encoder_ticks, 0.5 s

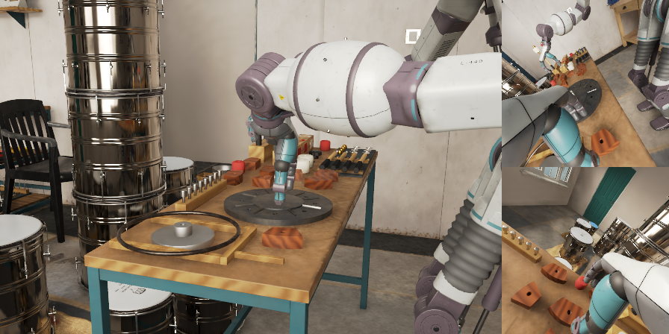R joints 36 51 -43 119 25 -70 48, 602 -222 135, 0 0 -100, 100 8 0, 80, tips 21 8 153, 30 108 155, 6 109 154. L joints -8 56 4 121 85 -71 -62, 384 343 125, 0 0 -100, -18 98 0, 80, tips 22 -8 153, 30 -108 154, 6 -109 154. Torso joints 540. Camera 103 1283 390, 34 -91 -22, -94 -35 1
2457,2623,1559,3397,2335,1257,2589,80,21,8,153,30,108,155,6,109,154,1962,2684,2095,3428,3013,1240,1348,80,22,-8,153,30,-108,154,6,-109,154,540

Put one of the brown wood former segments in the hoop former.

2457,2623,1559,3396,2335,1256,2589,80,22,8,153,30,108,155,6,108,154,1971,2665,2062,3401,2991,1256,1326,75,22,-11,153,30,-105,154,6,-107,154,540
